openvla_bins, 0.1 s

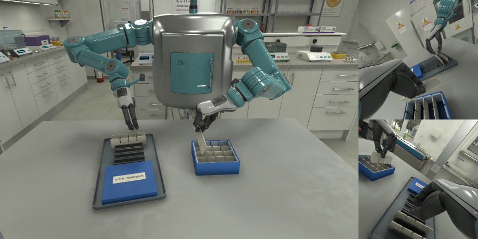R -159 19 776, 24 92 31, 13 28 -95, 11, tips 15 34 125, 21 60 126, 4 60 125. L 65 31 698, -29 77 57, 91 4 41, 0, tips 15 -38 125, 17 -50 125, 6 -44 65. Base. Camera 438, 0 -91 -42

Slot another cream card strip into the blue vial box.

126 132 131 129 120 137 30 128 128 128 128 128 128 128 128 128 131 131 129 118 138 124 0 128 128 128 128 128 128 128 128 128 128 128 128
